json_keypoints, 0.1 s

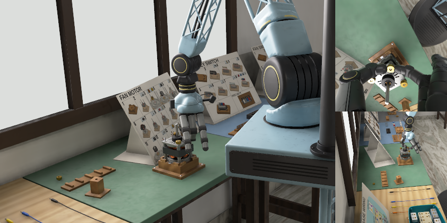R 488 -289 918, 0 0 -100, -58 82 0, 15, tips 0 -21 157, 30 110 169, 0 17 160, -30 113 166. Base. Camera -184 1257 1524, 42 -86 -29, -90 -42 -6
{"arm": {"points": [487.8, -288.4, 1037.9, 497.8, -302.6, 917.9, 477.8, -274.4, 917.9], "thumb": [0.0, -21.3, 157.4], "index": [30.3, 109.5, 168.8], "middle": [0.0, 16.6, 159.6], "ring": [-30.3, 112.8, 165.9]}, "base": [0.0, 0.0, 0.000]}

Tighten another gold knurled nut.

{"arm": {"points": [488.0, -288.5, 1037.8, 490.6, -298.5, 917.8, 485.2, -278.7, 917.7], "thumb": [0.0, -16.0, 155.4], "index": [30.3, 101.5, 173.8], "middle": [0.0, 7.9, 155.7], "ring": [-30.3, 104.8, 170.9]}}
